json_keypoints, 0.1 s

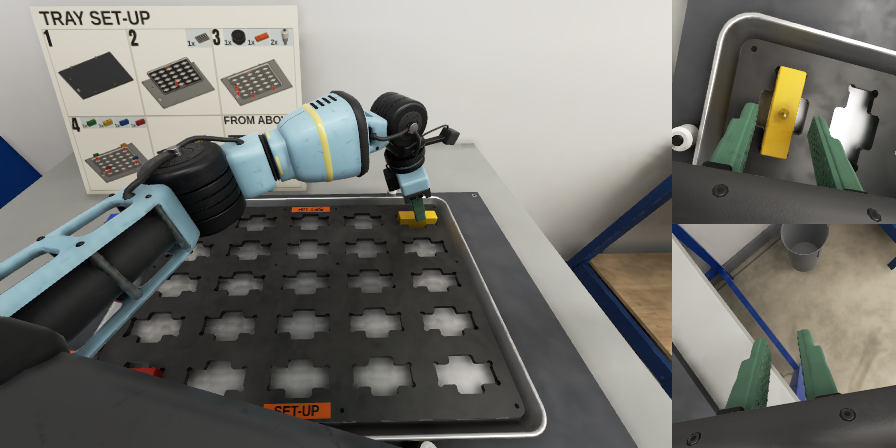R 437 -489 140, 48 -12 -87, -22 -98 1, 24. L 616 -67 61, 10 -36 -93, -97 -26 0, 44. Base. Camera 192 17 433, 66 15 -73, 22 -98 0
{"right": {"points": [379.1, -474.6, 243.9, 441.4, -467.1, 139.3, 431.7, -510.5, 139.8]}, "left": {"points": [603.9, -23.4, 172.0, 584.8, -74.9, 60.6, 646.6, -58.5, 60.8]}, "base": [0.0, 0.0, 0.000]}

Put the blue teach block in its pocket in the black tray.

{"right": {"points": [379.0, -474.1, 244.1, 441.3, -466.6, 139.4, 431.6, -510.0, 139.9]}, "left": {"points": [587.8, 21.1, 191.6, 572.5, -33.4, 80.1, 637.9, -8.4, 80.9]}, "base": [0.0, 0.2, 0.000]}
